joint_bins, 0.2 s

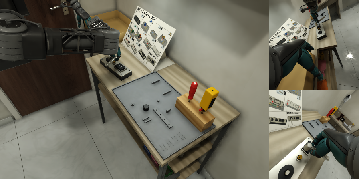R joints 73 4 -100 82 54 -110 147, 485 -1 111, 1 -2 -100, 40 -92 2, 11, tips 15 34 124, 23 60 125, 7 60 125, -10 42 56. L joints 38 83 -57 101 115 -52 -64, 453 394 149, 0 0 -100, -42 91 0, 96, tips 15 12 123, 21 -106 124, 4 -106 125, -13 -107 122. Torso joints 419. Base. Camera 93 -871 783, 37 60 -71, 85 -53 -1

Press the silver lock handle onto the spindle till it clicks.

119 95 134 86 134 121 144 0 128 128 128 128 128 128 128 128 128 128 128 128 128 128 128 128 128 128 128 255 128 128 128 128 128 128 128 128 128 128 128 128 128 128 128 128
